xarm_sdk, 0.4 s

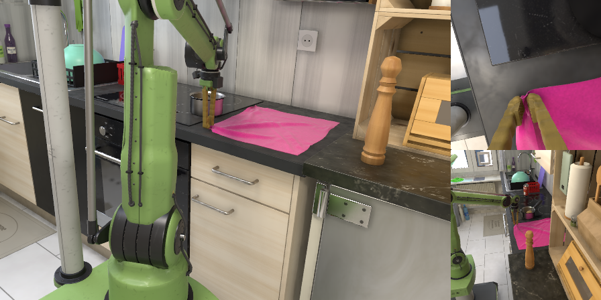R 569 255 918, 0 0 -100, 100 0 0, 5. Camera -431 -527 1312, 76 54 -36, 59 -81 5
arm.set_servo_cartesian([568.6, 255.1, 918.4, -179.8, -0.1, 89.9])
arm.set_gripper_position(44)

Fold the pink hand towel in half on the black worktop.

arm.set_servo_cartesian([568.7, 255.3, 915.5, -179.6, -0.1, 89.9])
arm.set_gripper_position(279)
